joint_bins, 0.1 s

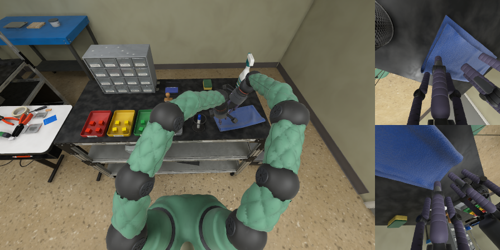R joints 11 38 12 62 0 69 90, 639 -263 106, 0 35 -94, -98 18 7, 40. L joints -35 53 13 66 -16 42 114, 586 -230 74, 19 -25 -95, 91 -32 26, 40. Torso joints 189. Camera 48 -5 790, 57 -1 -82, -3 -100 0

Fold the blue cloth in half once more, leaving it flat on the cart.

127 139 125 118 134 134 132 100 129 125 129 132 135 125 131 101 128
